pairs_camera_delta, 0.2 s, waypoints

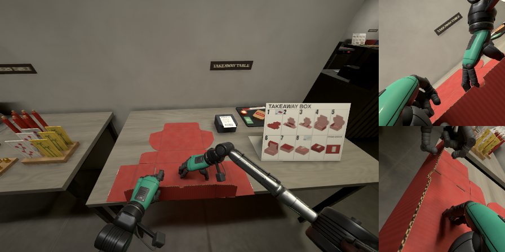R 22 237 618, -3 77 64, -99 -9 6, 96, tips 16 -11 122, 21 106 124, 3 109 124, -13 107 122, -28 104 102. L -113 233 527, 15 28 95, -22 94 -25, 18, tips 18 -24 105, 17 -71 108, 6 -44 74, -10 -40 66, -22 -39 60. Base. Head -5 35. Camera 1367, 1 -78 -63

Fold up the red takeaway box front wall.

R: position x=+1 y=+11 z=+5 rotation rx=-0.8 ry=+0.0 rz=-0.9 grip=-7 thumb thumb_x=-2 thumb_y=+4 thumb_z=+1 index index_x=+0 index_y=+0 index_z=+0 middle middle_x=+4 middle_y=-7 middle_z=+2 ring ring_x=+0 ring_y=+0 ring_z=+0 little little_x=+0 little_y=+0 little_z=+0 | L: position x=-1 y=-1 z=+4 rotation rx=-0.3 ry=-0.1 rz=+0.1 grip=-3 thumb thumb_x=-2 thumb_y=-3 thumb_z=+0 index index_x=+0 index_y=+1 index_z=-1 middle middle_x=+0 middle_y=+0 middle_z=-1 ring ring_x=+0 ring_y=+0 ring_z=-1 little little_x=+0 little_y=+0 little_z=+0 | base forward=+0 left=+0 turn_left=+0.0
